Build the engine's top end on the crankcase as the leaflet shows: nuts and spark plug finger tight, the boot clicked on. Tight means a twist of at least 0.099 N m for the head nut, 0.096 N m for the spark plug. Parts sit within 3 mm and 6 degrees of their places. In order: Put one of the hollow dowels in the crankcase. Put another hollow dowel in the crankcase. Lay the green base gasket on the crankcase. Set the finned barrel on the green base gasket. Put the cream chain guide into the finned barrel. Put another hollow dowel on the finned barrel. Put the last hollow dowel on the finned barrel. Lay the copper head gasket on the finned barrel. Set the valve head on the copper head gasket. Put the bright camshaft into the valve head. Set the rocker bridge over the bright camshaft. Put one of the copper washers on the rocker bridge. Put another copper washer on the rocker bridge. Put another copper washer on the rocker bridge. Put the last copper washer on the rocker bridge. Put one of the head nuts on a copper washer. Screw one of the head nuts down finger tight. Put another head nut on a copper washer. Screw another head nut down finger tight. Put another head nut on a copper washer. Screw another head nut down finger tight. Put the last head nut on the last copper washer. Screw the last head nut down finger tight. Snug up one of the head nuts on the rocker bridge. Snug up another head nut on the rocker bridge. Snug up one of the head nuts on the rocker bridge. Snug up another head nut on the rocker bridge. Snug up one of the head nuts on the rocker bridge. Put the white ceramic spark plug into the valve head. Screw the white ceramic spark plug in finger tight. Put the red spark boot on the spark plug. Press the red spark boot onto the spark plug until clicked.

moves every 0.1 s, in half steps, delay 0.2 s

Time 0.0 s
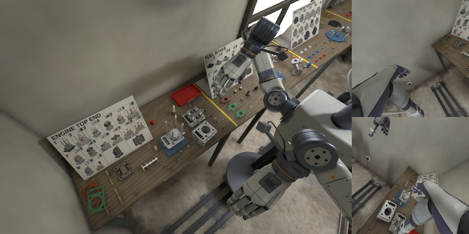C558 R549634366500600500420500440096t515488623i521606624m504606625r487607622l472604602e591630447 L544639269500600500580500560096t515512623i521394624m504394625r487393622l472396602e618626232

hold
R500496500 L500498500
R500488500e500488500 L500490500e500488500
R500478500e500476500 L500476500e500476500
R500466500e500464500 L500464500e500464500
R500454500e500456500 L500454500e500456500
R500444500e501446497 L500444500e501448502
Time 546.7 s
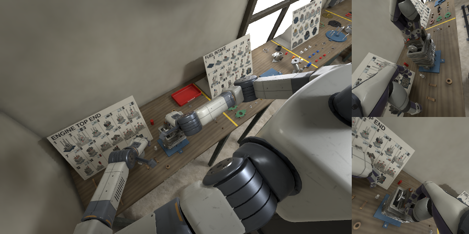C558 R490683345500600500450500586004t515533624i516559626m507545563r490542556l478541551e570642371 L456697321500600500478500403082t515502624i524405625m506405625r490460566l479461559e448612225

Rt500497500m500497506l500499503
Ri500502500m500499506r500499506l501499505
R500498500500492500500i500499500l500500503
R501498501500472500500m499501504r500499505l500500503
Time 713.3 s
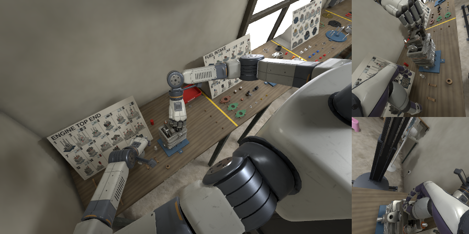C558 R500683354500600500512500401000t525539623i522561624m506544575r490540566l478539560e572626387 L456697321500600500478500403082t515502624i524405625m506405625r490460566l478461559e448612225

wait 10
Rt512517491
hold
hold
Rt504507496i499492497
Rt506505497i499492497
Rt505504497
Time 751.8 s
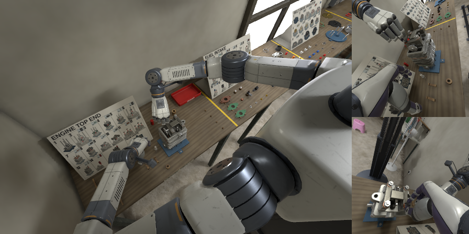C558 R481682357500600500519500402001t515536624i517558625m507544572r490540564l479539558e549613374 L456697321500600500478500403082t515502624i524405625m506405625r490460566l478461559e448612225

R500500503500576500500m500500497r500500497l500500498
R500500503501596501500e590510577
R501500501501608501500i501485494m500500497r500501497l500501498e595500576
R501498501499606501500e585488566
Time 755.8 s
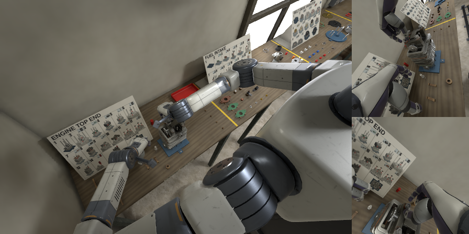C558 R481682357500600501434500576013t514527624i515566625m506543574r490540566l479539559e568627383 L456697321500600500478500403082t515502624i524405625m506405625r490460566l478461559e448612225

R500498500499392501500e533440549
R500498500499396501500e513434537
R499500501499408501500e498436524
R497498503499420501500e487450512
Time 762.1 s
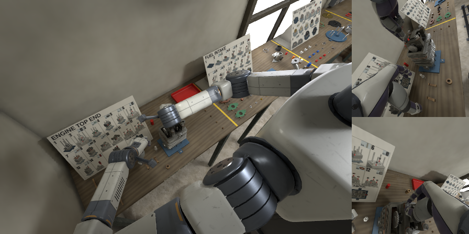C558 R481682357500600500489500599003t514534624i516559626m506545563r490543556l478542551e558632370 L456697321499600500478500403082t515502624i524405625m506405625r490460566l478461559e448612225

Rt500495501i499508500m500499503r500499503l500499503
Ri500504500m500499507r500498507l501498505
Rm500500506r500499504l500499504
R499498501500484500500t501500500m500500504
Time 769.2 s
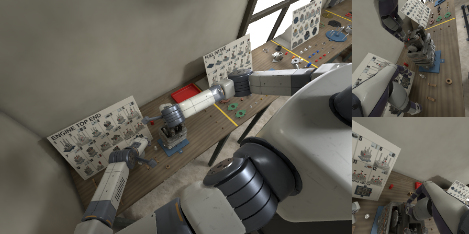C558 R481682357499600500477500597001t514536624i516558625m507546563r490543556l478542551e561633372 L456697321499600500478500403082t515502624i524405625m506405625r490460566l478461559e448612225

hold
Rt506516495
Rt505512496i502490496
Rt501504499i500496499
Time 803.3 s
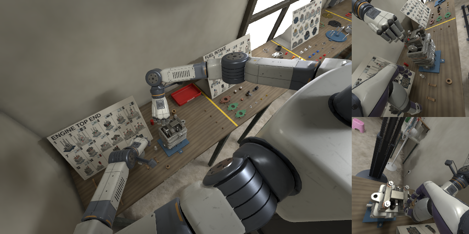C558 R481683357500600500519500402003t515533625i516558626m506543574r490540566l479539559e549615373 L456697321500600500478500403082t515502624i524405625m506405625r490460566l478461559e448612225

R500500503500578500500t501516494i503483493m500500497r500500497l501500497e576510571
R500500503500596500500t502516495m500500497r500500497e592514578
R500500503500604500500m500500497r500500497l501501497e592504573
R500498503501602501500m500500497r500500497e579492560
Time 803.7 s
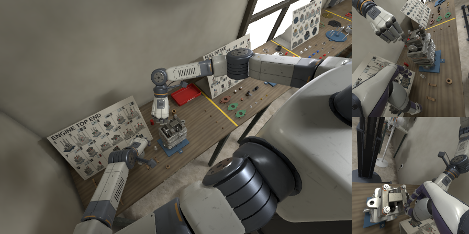C558 R481683357500600500497500400001t515534624i516557625m506544572r490540564l479539558e557615381 L456697321500600500478500403082t515502624i524405625m506405625r490460566l478461559e448612225

R500500500500594503500m500500497r500500497l500500498e560478545
R500500500500584503500m500500497r500501497l500500498e543478534
R501500499499580501500e536500521
R501500499499578501500m500500497r500501498l500501498e537538504
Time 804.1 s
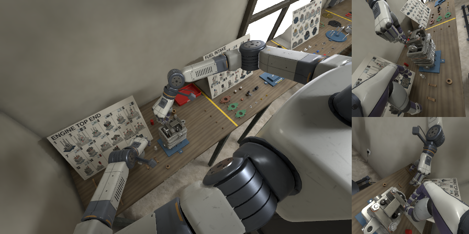C558 R481683357501600501431501427001t515535624i516557625m507544568r490540560l479540554e572615393 L456697321500600500478500403082t515502624i524405625m506405625r490460566l478461559e448612225

R501500499499580501500e536570485
R501500499500588500500e526578472
R501500499500596500500t504516495m500501498r499501499l500501499e509572463
R500500500501602501500e491564456
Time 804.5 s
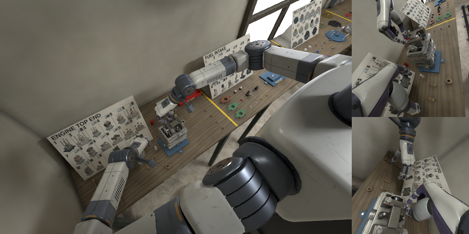C558 R481683357501600500406500465001t514535624i516557625m507544565r490541557l479540552e579619395 L456697321500600500478500403082t515502624i524405625m506405625r490460566l478461559e448612225

R499500499501604501500e474556447
R499500499503590500500
R500500497501570499500
R499500499501540499500
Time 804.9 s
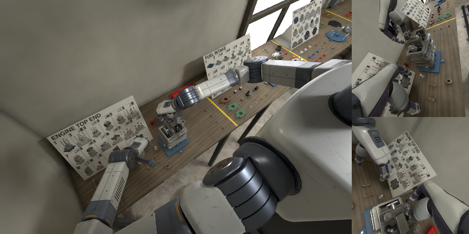C558 R481683357500600499403500526001t514535624i516557625m507545563r490542556l478541551e579632387 L456697321500600500478500403082t515502624i524405625m506405625r490460566l478461559e448612225

R499500499501518499500
hold
Rt506516494i503485494r500501499
hold
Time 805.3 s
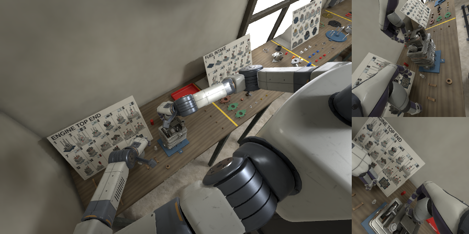C558 R481683357499600500422500562002t513534624i516556625m507545563r490542556l478541551e575636381 L456697321500600500478500403082t515502624i524405625m506405625r490460566l478461559e448612225

R500500497500508500500
R500498497500526500500
R499498496500544500500
R499498496499552499500e464508465
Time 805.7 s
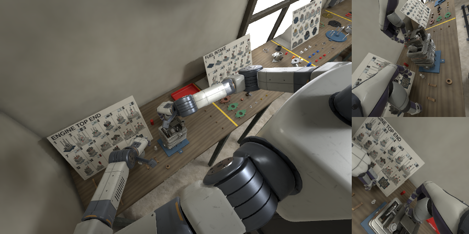C558 R481683358500600500422500563002t514534624i517557625m507545563r490543556l478541551e574636381 L456697321499600500478500403082t515502624i524405625m506405625r490460566l478461559e448612225

R499498496500546500500e465498475
hold
R497498497501510499500
Rt508516495
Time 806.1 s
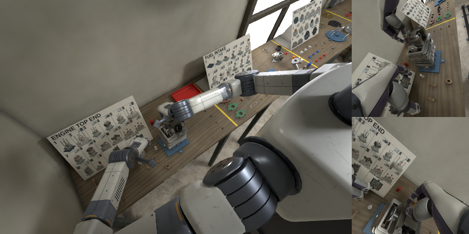C558 R481683357500600500444500583001t514535624i517557625m507545563r490543556l478541551e569638375 L456697321500600500478500403082t515502624i524405625m506405625r490460566l478461559e448612225

hold
R500498497500502500500
R497498497500512500500e489492497
R497500497500526500500e476484495
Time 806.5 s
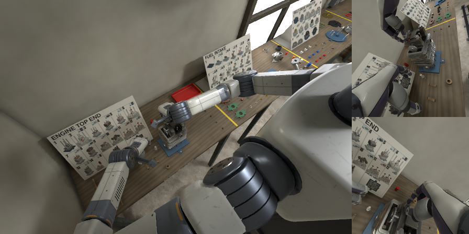C558 R481683357500600500448500586001t514535624i517557625m507545563r490543556l478541551e568637375 L456697321499600500478500403082t515502624i524405625m506405625r490460566l478461559e448612225

R497500497500534500500e468476492
R499500499499536499500e466478491
R499500499499524499500e476484492
R499500499t509516494
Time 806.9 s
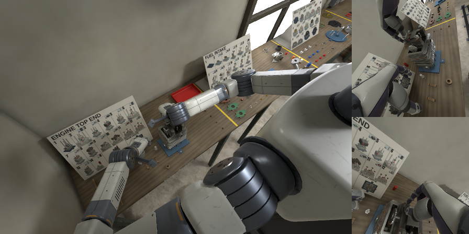C558 R481683357499600501460499592001t514535624i517557625m507545563r490543556l478541551e565635374 L456697321499600500478500403082t515502624i524405625m506405625r490460566l478461559e448612225

R499498499500504500500
hold
hold
R497500497500522500500e482496484
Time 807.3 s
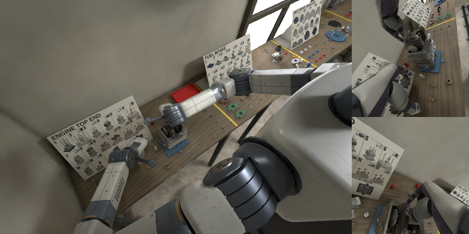C558 R481683357500600500470500595002t514535624i517557625m507545563r490543556l478541551e562633373 L456697321499600500478500403082t515502624i524405625m506405625r490460566l478461559e448612225

R499500496500538500500e469488477
R499500496499534499500e471486481
R497500497499518499500
hold
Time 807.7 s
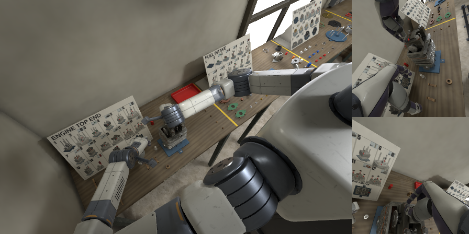C558 R481683357499600500478500598002t514534624i518557625m507545563r490543556l478541551e560632371 L456697321499600500478500403082t515502624i524405625m506405625r490460566l478461559e448612225

hold
hold
Rt498504499i500492497
Rt496490504i500503501
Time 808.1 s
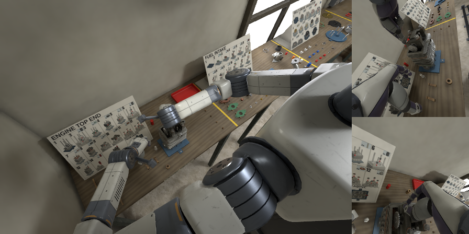C558 R480683357499600500489500599000t522538623i517557625m507545563r490543556l478541551e558631370 L456697321500600500478500403082t515502624i524405625m506405625r490460566l478461559e448612225

Rt496486504i500506501
Rt496485504i500507501
Rt494483503i499509500m500500502r500499502l500499501
Rt493487502i498508500m500499507r500498506l500498505
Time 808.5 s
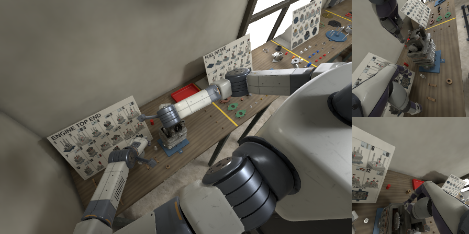C558 R480683358499600500489500599000t524546620i517556625m507545563r490543556l478541551e558631370 L456697321500600500478500403082t515502624i524405625m506405625r490460566l478461559e448612225

R501500501t495494501m500498508r500499504l500499504
Ri499501500m500499507r500499503
R500498500501488499500m500500502r500499505l501499504
R499498499501470499500m500500502l501499504
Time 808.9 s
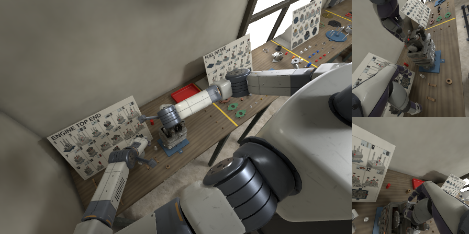C558 R481683357500600500489500599013t517527624i516566625m507544567r490541559l478540554e558631370 L456697321500600500478500403082t515502624i524405625m506405625r490460566l478461559e448612225

R497498500500442500500m499500502r500500504l501499504
R499500501500416500500e548476568
R501500504500398500500m500501502e560466581
R501500501500390500500e563460581
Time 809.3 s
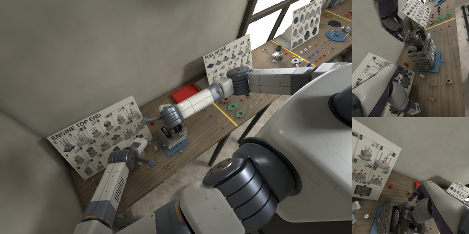C558 R481683357500600500477500597013t516527624i515566625m507543572r490540565l479539558e560630374 L456697321500600500478500403082t515502624i524405625m506405625r490460566l478461559e448612225

R500498500499388501500e561456572
R500498497497388500500e554450562
R501500501497392500500t498500500e541444552
R501502501499396501500e523438542
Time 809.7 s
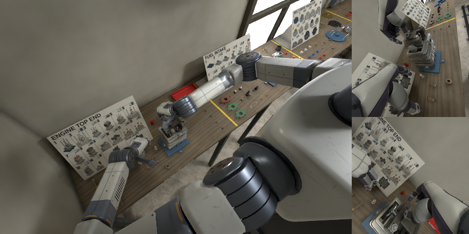C558 R480683357500600501417500556013t517527624i516566625m507544574r490540566l479539560e571623388 L456697321500600500478500403082t515502624i524405625m506405625r490460566l478461559e448612225

R501504504499404501500
R501502504499416501500
R497502506499426501500
R496500504499432501500
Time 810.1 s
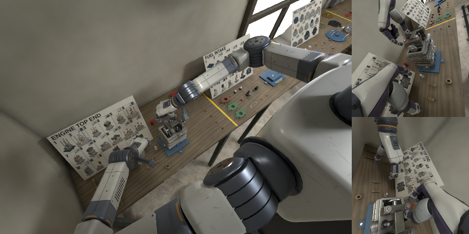C558 R481683356501600501400501499013t516528624i516566625m507544574r490540566l479539560e575612396 L456697321499600500478500403082t515502624i524405625m506405625r490460566l478461559e448612225

R497498503500430500500
R500498500500428500500e491544479
R500498497499426501500e485560470
R500502497497430500500
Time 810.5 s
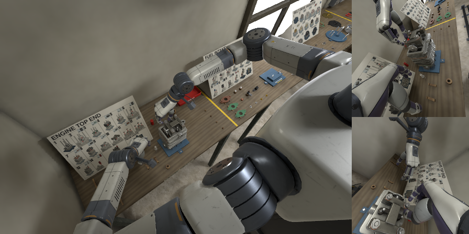C558 R481683357500600501412501452013t515527624i515566625m507544574r490540566l479539560e573607396 L456697321500600500478500403082t515502624i524405625m506405625r490460566l478461559e448612225

R500502497499438501500
R499500499500460500500
hold
hold
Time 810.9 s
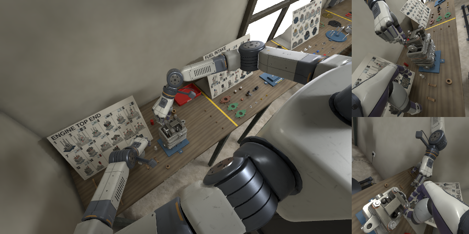C558 R481683357500600500447500415013t515527624i515566625m507544574r490540566l479539560e569616391 L456697321500600500478500403082t515502624i524405625m506405625r490460566l478461559e448612225

hold
hold
hold
Rt506499500i503500500
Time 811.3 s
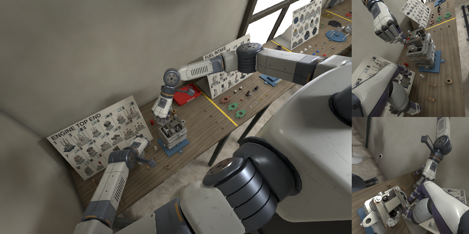C558 R481683357500600500454500411013t515527624i515566625m507544574r490540566l479539560e567616389 L456697321500600500478500403082t515502624i524405625m506405625r490460566l478461559e448612225

Rt508499500i504500500
Ri504500500
Ri503500500
hold
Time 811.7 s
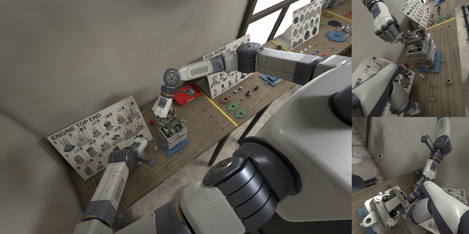C558 R481683357500600500453500411014t520527624i518566625m507544574r490540566l479539560e567616389 L456697321500600500478500403082t515502624i524405625m506405625r490460566l478461559e448612225

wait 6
R501502501
hold
hold
hold
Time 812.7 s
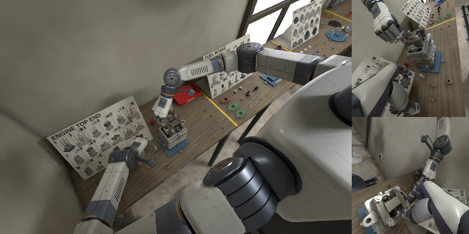C558 R481683357500600500453500412014t523526624i521566625m507544574r490540566l479539560e567616389 L456697321500600500478500403082t515502624i524405625m506405625r490460566l478461559e448612225

R499500501500502500500
R497500503500504500500
R494502503500508500500
R494504503500510500500
R494504503500508500500
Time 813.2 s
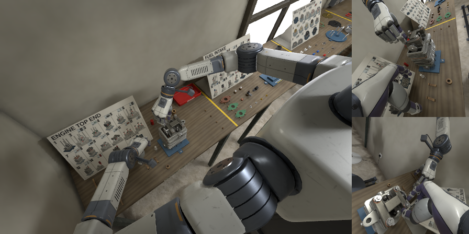C558 R481683357500600500452500412014t523526624i521566625m507544574r490540566l479539560e567616390 L456697321500600500478500403082t515502624i524405625m506405625r490460566l478461559e448612225

R496502504500506500500
hold
hold
hold
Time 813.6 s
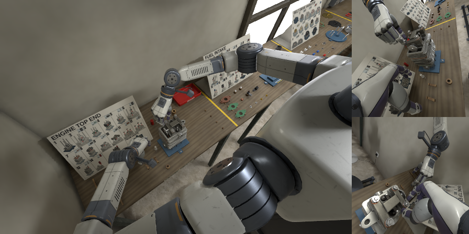C558 R480684358500600500448500415014t523526624i521566625m507544574r490540566l479539560e568616389 L456697321500600500478500403082t515502624i524405625m506405625r490460566l478461559e448612225

hold
hold
hold
R499498501
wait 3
Rt500506500i500494500
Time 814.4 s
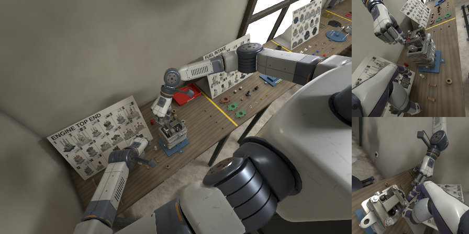C558 R479683358500600500447500415014t523526624i521566625m507544574r490540566l479539560e568616390 L456697321500600500478500403082t515502624i524405625m506405625r490460566l478461559e448612225

Rt500519497i500488496
Rt500519497i500488496
Rt501519495i500488495
Rt502522492i500488495
Rt501526489
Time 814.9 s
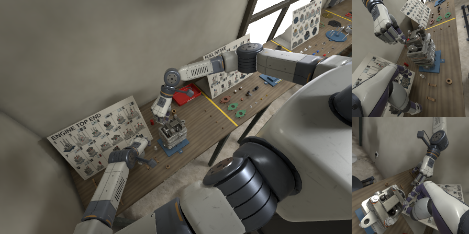C558 R479683358500600500447500415001t523536624i521560624m507544574r490540566l479539560e567616389 L456697321500600500478500403082t515502624i524405625m506405625r490460566l478461559e448612225

Rt502525489
R499500496t504524489
Rt505522490
Ri498485494
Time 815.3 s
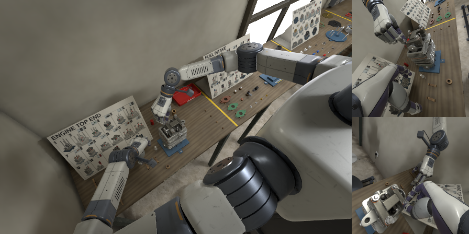C558 R480683359500600500447500415000t523539624i523562624m507544574r490540566l479539560e568616390 L456697321499600500478500403082t515502624i524405625m506405625r490460566l478461559e448612225

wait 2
Rt510522490
Rt511522489
hold
Rt508522489
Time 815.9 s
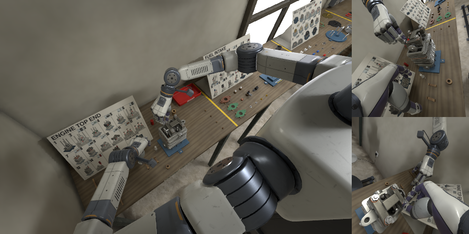C558 R479683359500600500447500415000t527539624i523562624m507544574r490540566l479539560e568616390 L456697321500600500478500403082t515502624i524405625m506405625r490460566l478461559e448612225

Rt502511495i499490496
Rt499505498i499490496
Rt497503499i499491496
Rt496504498
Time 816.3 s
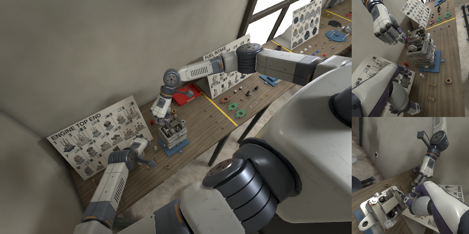C558 R479683357500600500448500415000t537558614i522555622m507544574r490540566l479539560e567616389 L456697321500600500478500403082t515502624i524405625m506405625r490460566l478461559e448612225

Ri498490495
Rt497502499
hold
Ri499490495
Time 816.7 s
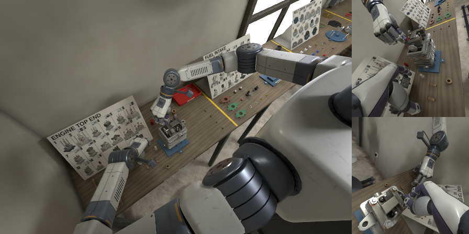C558 R479683357500600500447500415000t534560614i522554622m507544574r490540566l479539560e567616389 L456697321500600500478500403082t515502624i524405625m506405625r490460566l478461559e448612225

hold
Rt501483508i500506500
Rt501480508i498506500
Rt501481507i498506500
Rt500483504i498506499
Rt501484502i500506499
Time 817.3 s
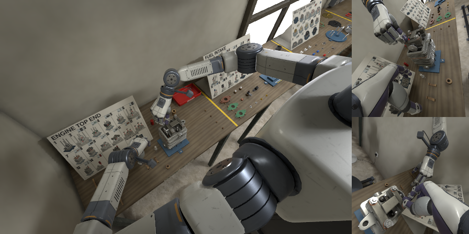C558 R479683358500600500447500415000t536550619i522558621m507544574r490540566l479539560e567616389 L456697321500600500478500403082t515502624i524405625m506405625r490460566l478461559e448612225

Rt501483502i501506499
Rt501483501i502510503
Rt500489501i500503502
Rt500495500i500499502
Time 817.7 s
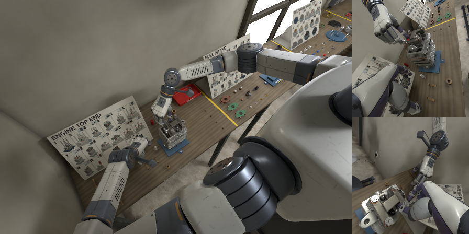C558 R479683358500600500447500415008t537532623i521565620m507544574r490540566l479539560e567616389 L456697321499600500478500403082t515502624i524405625m506405625r490460566l478461559e448612225

Ri499498501
hold
Ri500502502
hold
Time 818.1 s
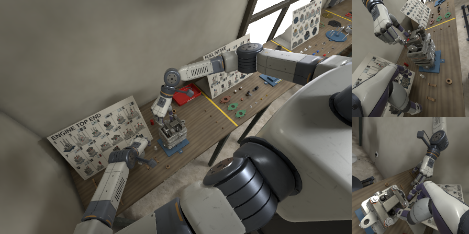C558 R479683358500600500447500415023t537519624i521569624m507544574r490540566l479539560e567616389 L456697321500600500478500403082t515502624i524405625m506405625r490460566l478461559e448612225

Rt487508501i500496501
Rt486508501
hold
hold
hold
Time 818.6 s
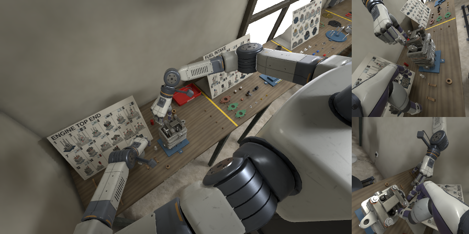C558 R479683358500600500447500415019t530522624i521568625m507544574r490540566l479539560e567616389 L456697321500600500478500403082t515502624i524405625m506405625r490460566l478461559e448612225

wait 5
R500500500500502500500
R500500500500504500500
R501500501
R503500500500504500500
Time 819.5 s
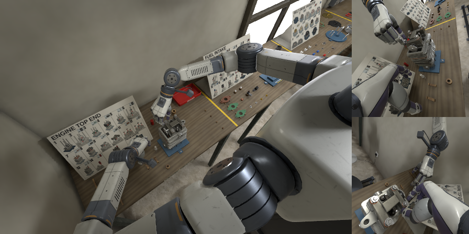C558 R479683358500600500447500415013t523527624i521566625m507544574r490540566l479539560e567616389 L456697321500600500478500403082t515502624i524405625m506405625r490460566l478461559e448612225

hold
hold
hold
Rt499507500i500495500
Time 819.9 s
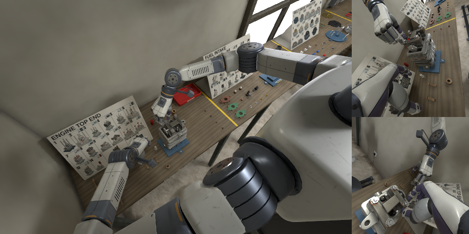C558 R480683358500600500445500416013t523527624i521566625m507544574r490540566l479539560e568616390 L456697321500600500478500403082t515502624i524405625m506405625r490460566l478461559e448612225

Rt500518497i500489497
Rt501519496i500489496
Rt502519495i500489496
Rt502522492i500489496
R499498499t501524490
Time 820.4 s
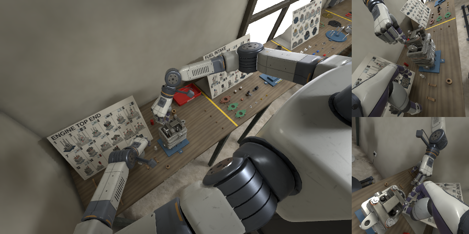C558 R480683358500600500445500417001t522536624i521560624m507544574r490540566l479539560e568616390 L456697321500600500478500403082t515502624i524405625m506405625r490460566l478461559e448612225

Rt503523490
Rt504522490
Ri498487495
Rt504521490
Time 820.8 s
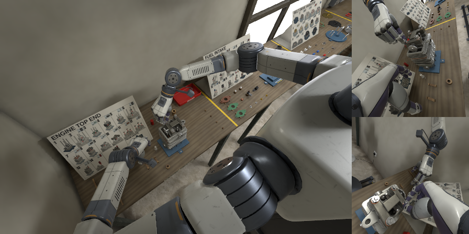C558 R480683359500600500445500417000t524539624i523562625m507544574r490540566l479539560e568616390 L456697321500600500478500403082t515502624i524405625m506405625r490460566l479461559e448612225

hold
hold
R499500493500516500500
R500500494500528500500
R500500494500526500500
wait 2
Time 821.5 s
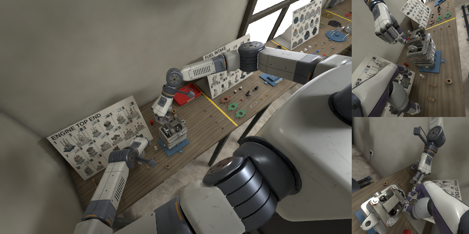C558 R480684359500600500440500420000t524539623i523562624m507544574r490540566l479539560e570616391 L456697321500600500478500403082t515502624i524405625m506405625r490460566l479461559e448612225

hold
Rt511520490
hold
hold
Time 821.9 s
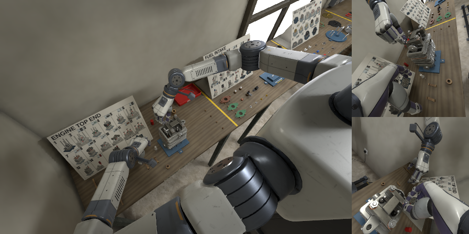C558 R480684359500600500434500425000t524539623i523562624m507544574r490540566l479539560e571616392 L456697321499600500478500403082t515502624i524405625m506405625r490460566l479461559e448612225

Rt504516492i499489496
Rt504507495i499491496
Ri499492496
Rt504503498i499492496
